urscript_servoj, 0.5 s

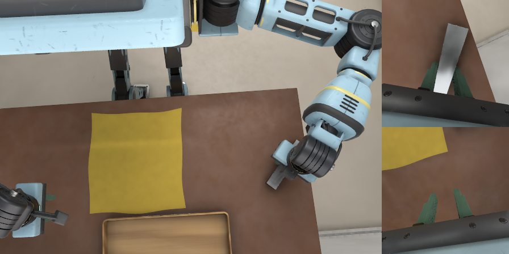R joints 134 39 -94 95 -80 93 -33, 543 -201 80, 0 0 -100, 100 -1 0, 34. L joints 124 75 -90 109 91 -91 -5, 464 416 15, 0 0 -100, 64 77 1, 30. Torso joints 330. Base. Camera 527 155 893, -20 1 -98, 5 100 0
servoj([2.3457, 0.6827, -1.6402, 1.6652, -1.4008, 1.6215, -0.5804]) # right
rq_move(176) # right
servoj([2.1590, 1.3023, -1.5655, 1.9085, 1.5807, -1.5959, -0.0832]) # left
rq_move(186) # left
set_torso([0.330])
set_base([0.000, 0.000, 0.0000])

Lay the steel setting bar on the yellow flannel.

servoj([2.3461, 0.6854, -1.6399, 1.6685, -1.4008, 1.6212, -0.5799]) # right
servoj([2.1935, 1.2990, -1.5291, 1.9028, 1.6120, -1.6597, -0.0833]) # left
rq_move(255) # left
set_base([0.000, 0.000, 0.0001])
